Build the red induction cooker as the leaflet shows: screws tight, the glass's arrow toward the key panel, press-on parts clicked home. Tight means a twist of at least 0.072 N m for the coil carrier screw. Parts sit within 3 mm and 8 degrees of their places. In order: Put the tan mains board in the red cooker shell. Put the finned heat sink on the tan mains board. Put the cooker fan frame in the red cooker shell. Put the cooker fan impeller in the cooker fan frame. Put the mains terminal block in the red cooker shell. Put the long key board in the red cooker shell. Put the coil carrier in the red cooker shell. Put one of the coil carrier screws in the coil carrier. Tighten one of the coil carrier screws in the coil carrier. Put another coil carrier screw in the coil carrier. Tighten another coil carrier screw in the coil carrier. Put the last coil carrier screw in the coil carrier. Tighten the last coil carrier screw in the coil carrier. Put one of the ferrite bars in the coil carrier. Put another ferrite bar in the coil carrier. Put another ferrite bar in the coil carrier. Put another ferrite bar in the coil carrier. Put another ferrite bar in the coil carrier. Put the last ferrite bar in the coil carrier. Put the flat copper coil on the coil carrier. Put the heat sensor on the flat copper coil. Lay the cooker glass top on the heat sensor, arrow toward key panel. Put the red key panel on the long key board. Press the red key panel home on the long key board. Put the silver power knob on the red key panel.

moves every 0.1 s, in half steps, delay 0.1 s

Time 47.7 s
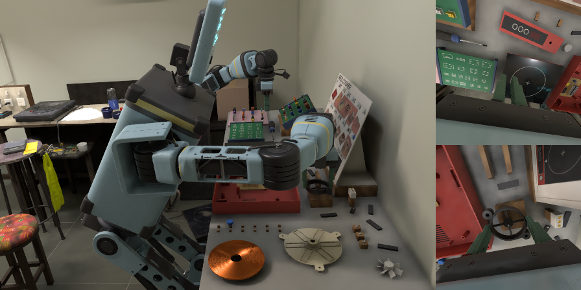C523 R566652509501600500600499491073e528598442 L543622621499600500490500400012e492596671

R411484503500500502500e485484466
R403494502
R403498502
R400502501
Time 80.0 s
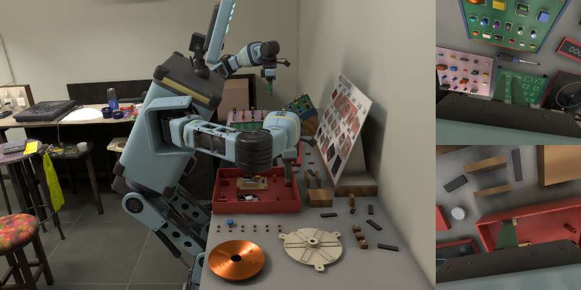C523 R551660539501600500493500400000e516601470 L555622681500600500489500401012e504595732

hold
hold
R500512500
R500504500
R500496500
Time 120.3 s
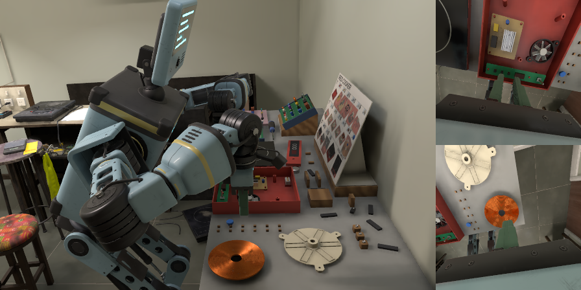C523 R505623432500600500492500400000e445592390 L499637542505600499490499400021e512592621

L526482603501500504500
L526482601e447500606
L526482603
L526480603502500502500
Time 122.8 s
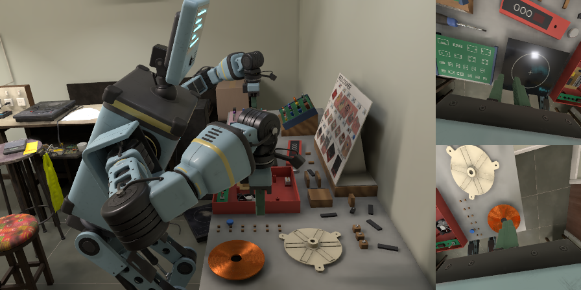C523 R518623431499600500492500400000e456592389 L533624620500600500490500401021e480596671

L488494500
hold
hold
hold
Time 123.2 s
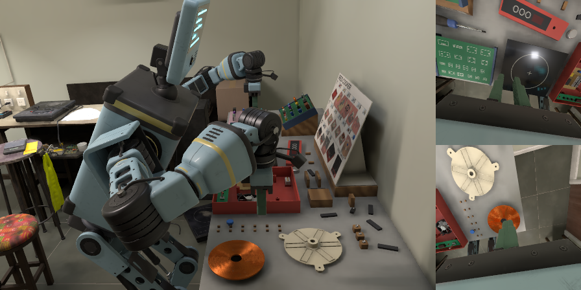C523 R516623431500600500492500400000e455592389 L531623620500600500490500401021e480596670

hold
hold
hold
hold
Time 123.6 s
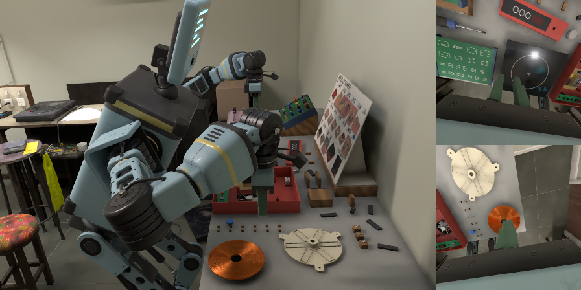C523 R516623431500600500492500400000e456592389 L532623620500600500490500401021e480596670

R511508506500500500540
R523518514500500500540
R539532525500500500540
R555544534500500500527
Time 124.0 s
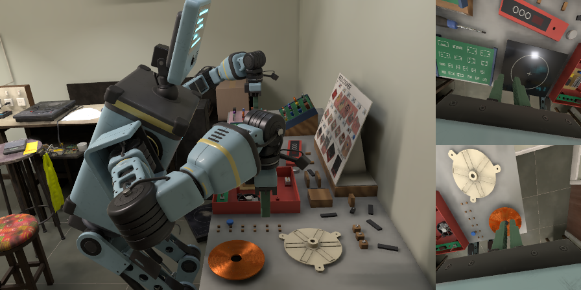C523 R519625433500600500491500400022e460592391 L532623620500600500490500401021e480596670

R565550540
R569554542
R569556542
R569554542e566506534
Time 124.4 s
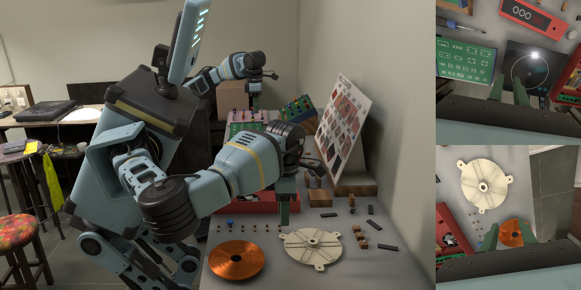C523 R534636441499600500491500400042e474594397 L532623620500600500490500401021e480596670

R567554540e560506537
R562552539
R555554534
R548550527
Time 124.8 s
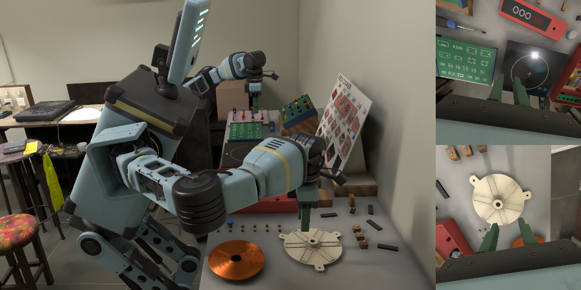C523 R547648450499600500491500400042e487596405 L532623620500600500490500401021e480596670

R532542516
R514532510
R505518503
hold
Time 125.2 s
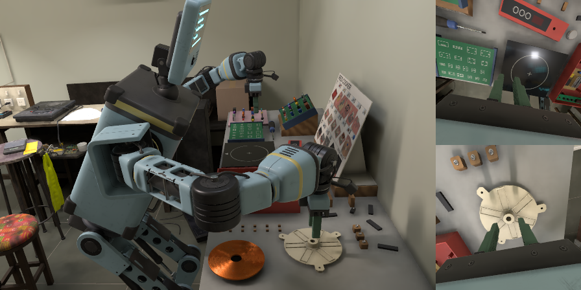C523 R553656453499600500491500400042e491599408 L532623620500600500490500401021e480596670

hold
hold
R498510500
R494522499
R494530499498500498500
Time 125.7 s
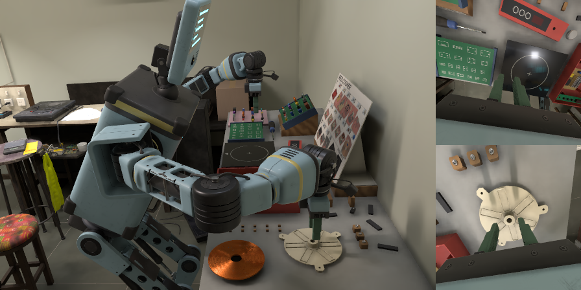C523 R553658453500600500491500400042e490600408 L532623620500600500490500401021e480596671

R496532499
R498530500500500500500
R500522500
R500512500
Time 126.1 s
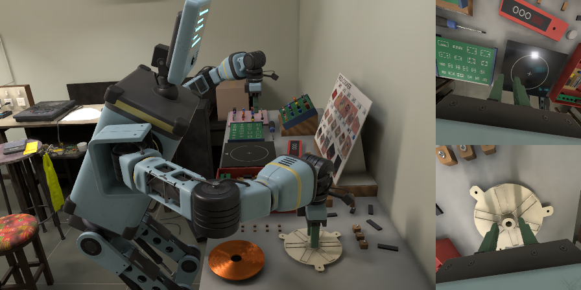C523 R552664453500600500491500400042e490603408 L532623620500600500490500401021e480596671

hold
hold
R500500500500500500460
R500500500500500500460
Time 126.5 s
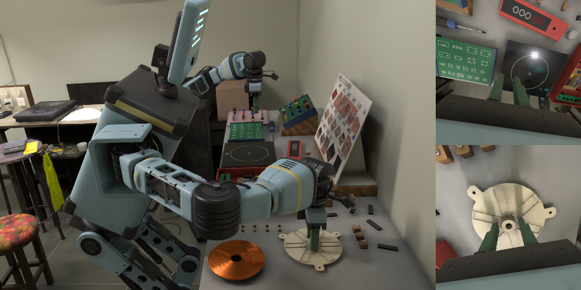C523 R552665453500600500491500400042e490603408 L532623620500600500490500401021e480596671

R500500500500500500464
hold
hold
hold
R500484500e500486500
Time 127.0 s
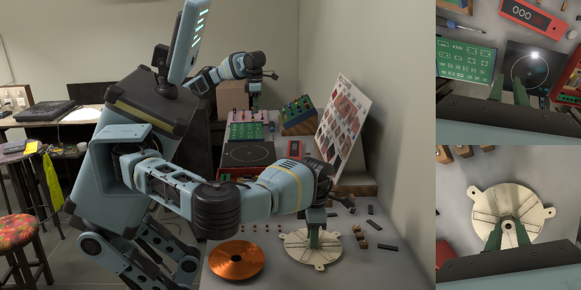C523 R552665453500600500491500400027e490603407 L532623620500600500490500401021e480596670

R500466502
R496442511500498500500
R491432526500494500500
R483438550500490500500
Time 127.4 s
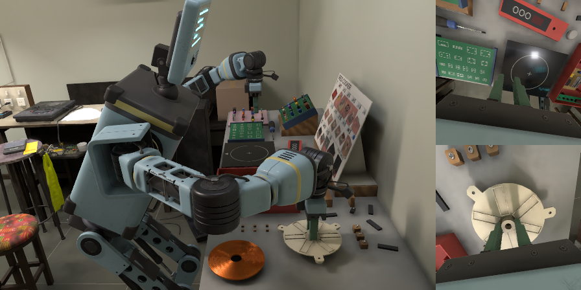C523 R551654456500600500493500400027e490598408 L532623620500600500490500401021e480596671

R475454572500488500500
R472474587500484500500e526480528
R469486592500482500500
R466496596500482500500
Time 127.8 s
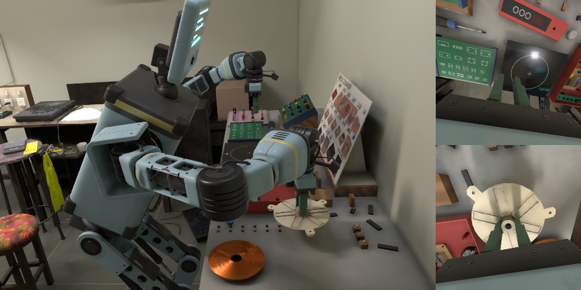C523 R545648473501600499505499400027e496595414 L532623620500600500490500401021e480596671

R466500598500482500500
R468500596500482502500e538496550
R468500596500482502500e537490554
R466500596500482500500
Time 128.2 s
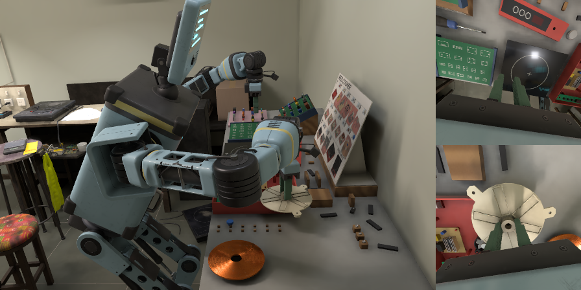C523 R538648494500600499518499402027e504594425 L532623620500600500490500401021e480596670

R468498596502482500500
R467502594500484500500
R470502589500484500500
R471506583500484500500e525494566
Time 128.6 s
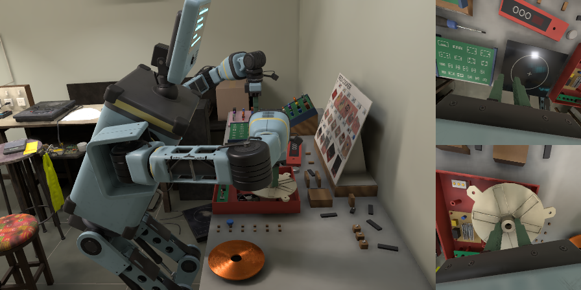C523 R531648514501600499530499405027e512594440 L532623620500600500490500401021e480596671

R476508574502486500500
R481514550502490500500
R491518526
R496514509500498500500
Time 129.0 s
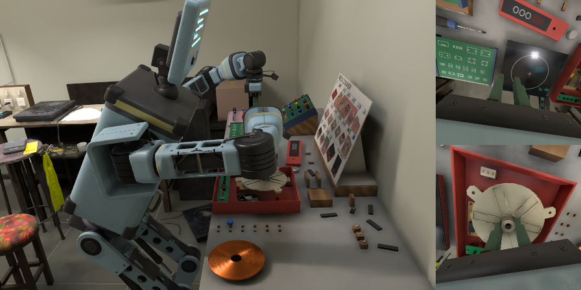C523 R527651525501600500537500407027e515594449 L532623620500600500490500401021e480596671

hold
hold
hold
R500512500
R500524500500498500500
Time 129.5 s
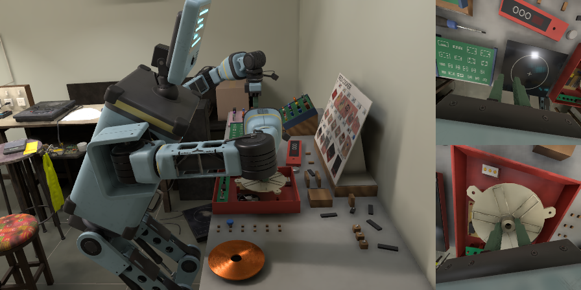C523 R527652526501600500538499407027e515595450 L532623620500600500490500401021e480596670

R500528500
R500522500
hold
R500506500
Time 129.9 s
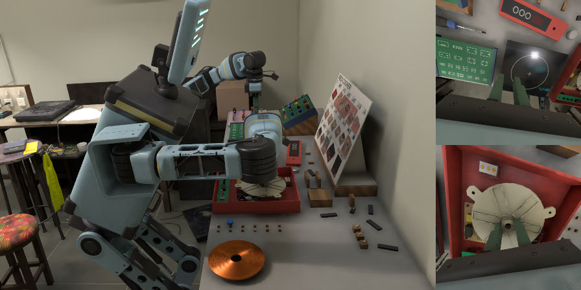C523 R527657526501600500539500408027e515598450 L532623620500600500490500401021e480596670

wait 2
R500500500
R500500500500500500514
R500500500500500500508
hold
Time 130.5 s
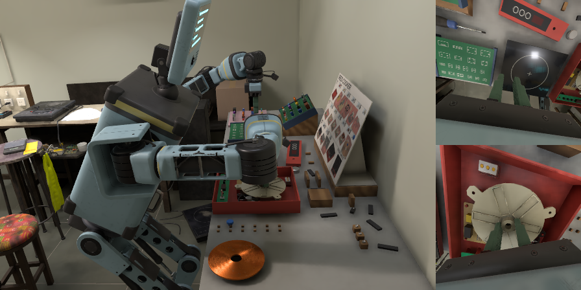C523 R527657526500600500539500408037e515598450 L532623620500600500490500401021e480596671

hold
hold
hold
hold
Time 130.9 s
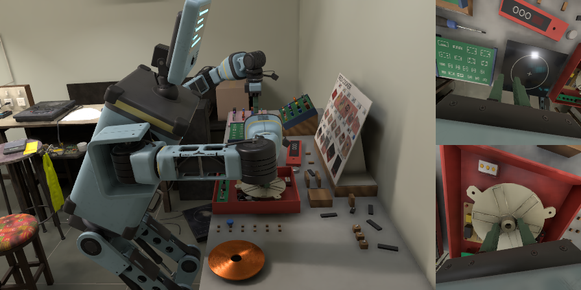C523 R527657526500600500539500408035e515598450 L532623620500600500490500401021e480596671

hold
R500484500
R503466495500498500500
R522458475500490500500
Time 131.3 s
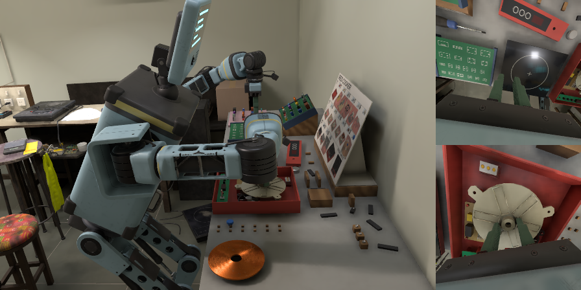C523 R527654525500600500539500408035e515596449 L532623620500600500490500401021e480596671

R540462454500480500480
R555474434500472500500
R561488425500468500500e482494450
R564496420500466502500
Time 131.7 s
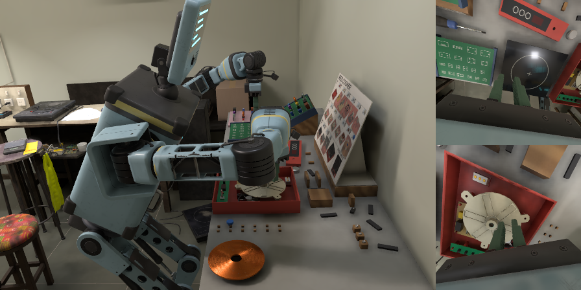C523 R538648513500600500556500417015e512594440 L532623620500600500490500401021e480596671

R566498418500464500500
R566502418498464500500
R568502418498466500500
R568500418500466500500
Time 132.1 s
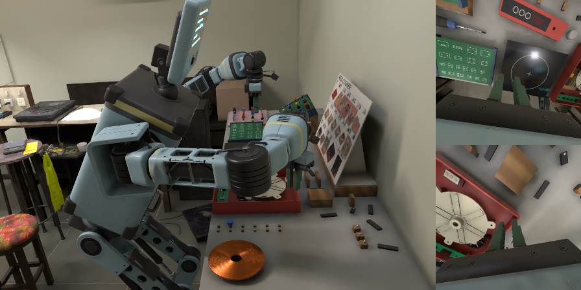C523 R552648495500600500575500434015e508596432 L532623620500600500490500401021e480596671

R566500420500464500500
R566500418500464500500e493500487
R566500420500464498500e494496491
R566500420500464498500e502498502
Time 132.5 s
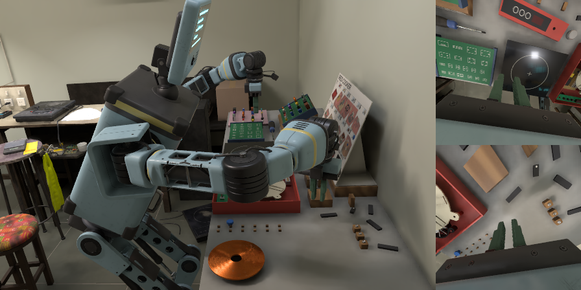C523 R566648477500600500590501456015e507596429 L532623620500600500490500401021e480596670

R566500420500466500500
R562506423500466500500
R559510427500468498500
R553520437498472498500
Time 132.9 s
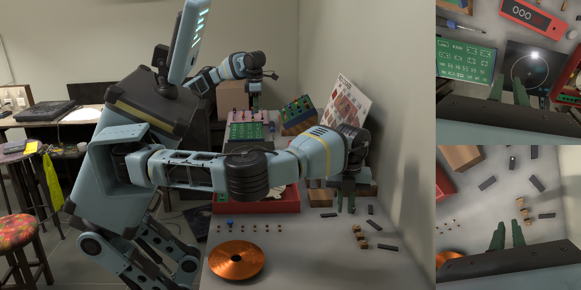C523 R580649461499600501598501479015e508598431 L532623620500600500490500401021e480596670

R545530447498476498500
R529536470500484498500
R512534488
R504520497
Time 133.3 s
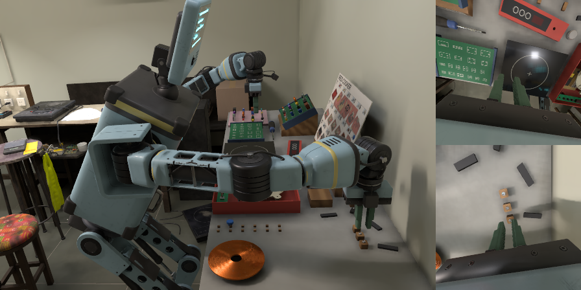C523 R586656453500600500600500491015e511601436 L532623620500600500490500401021e480596670

hold
hold
hold
hold
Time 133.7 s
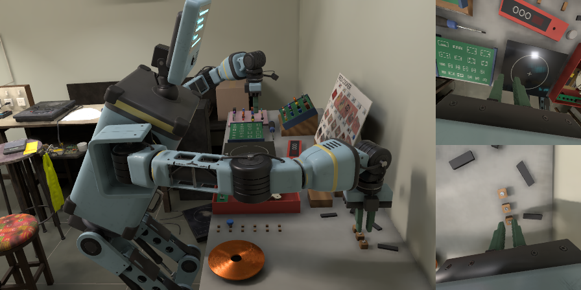C523 R586657453500600500600500491015e511602436 L532623620500600500490500401021e480596670

hold
R499510496
R498520492
R498530490
R500534488
R500530492
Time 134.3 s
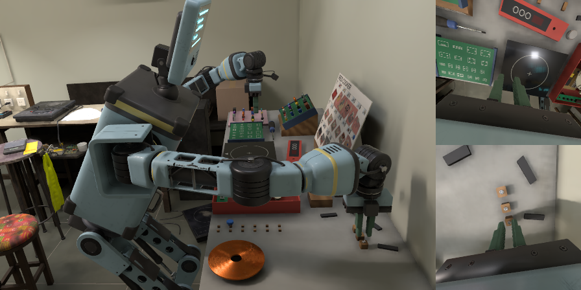C523 R586661451500600500600500491015e510605435 L532623620500600500490500401021e480596670

R499522496
R500510500
R500506500
R500506500498498502500
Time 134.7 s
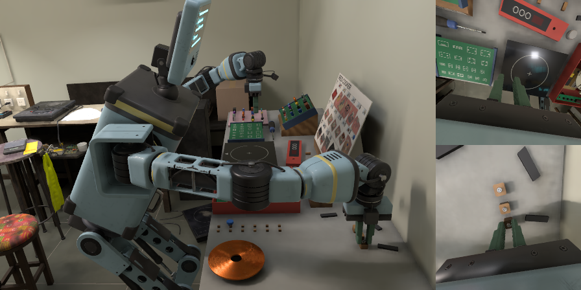C523 R586665451500600500600500491015e510606435 L532623620500600500490500401021e480596670

R500506500498498502485
hold
R498506500500500500500
hold
